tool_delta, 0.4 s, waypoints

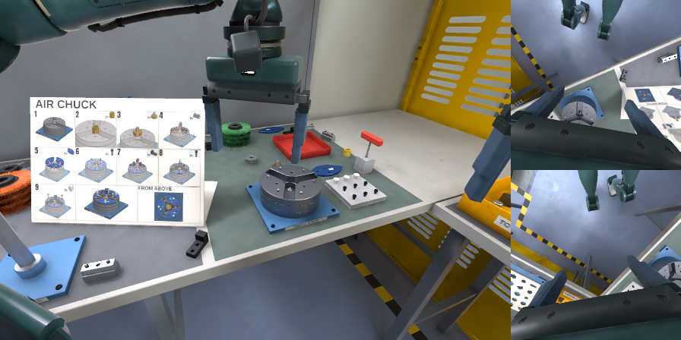R 287 143 174, 0 100 0, -93 0 37, 110. L -1 151 307, 0 100 0, -95 0 31, 110. Base. Head 22 32. Camera 410, 0 53 85, 100 0 0

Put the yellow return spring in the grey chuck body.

R500500500 L457561472499500448500
